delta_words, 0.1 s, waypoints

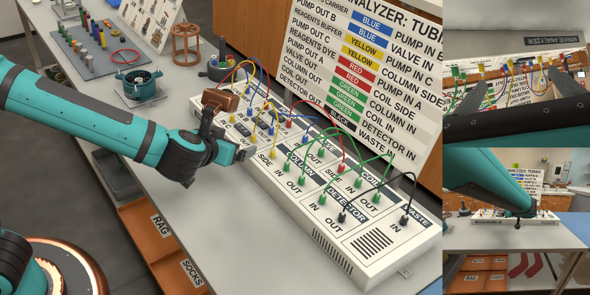R 23 652 783, 45 48 76, -86 0 51, 109. Camera 769, 0 65 76, 100 0 0

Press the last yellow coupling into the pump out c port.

R left 50 up 30 near 40 tipnear 3 tipleft 2
